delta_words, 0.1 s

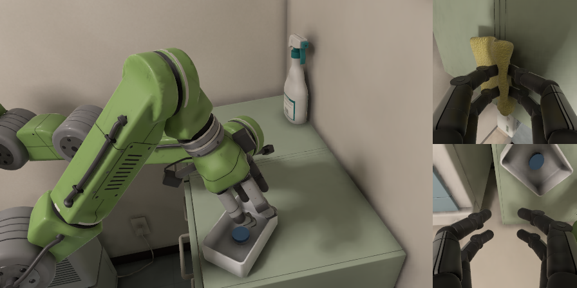R 20 393 367, 42 91 5, -12 0 99, 37, tips 18 -26 147, 18 26 147, -18 26 146, -18 -26 147. L -25 555 644, -10 79 61, 12 62 -78, 3, tips 19 8 145, 18 -11 146, -18 -9 146, -18 9 145. Camera 556, -7 59 80, 99 11 0

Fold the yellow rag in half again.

R right 0 tipaway 0t500500500i500501500m500500500r500500500 L left 1 up 10 away 8 tipaway 1 close 3t499474484i500539473m500539473r500462474
